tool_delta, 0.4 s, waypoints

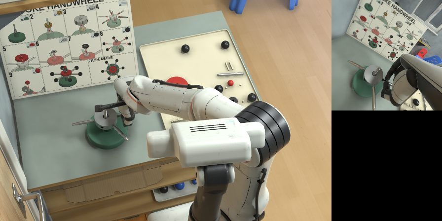R -83 1356 861, -6 100 -8, -20 7 98, 0, tips 24 53 154, 26 78 157, 9 63 92, -15 60 82, -31 58 74. Base. Camera 2333, 3 84 54, 100 -3 0

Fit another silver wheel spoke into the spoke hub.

R509500501500500500500t500503499i501497498m500500500r500500500l501500500 B500500500
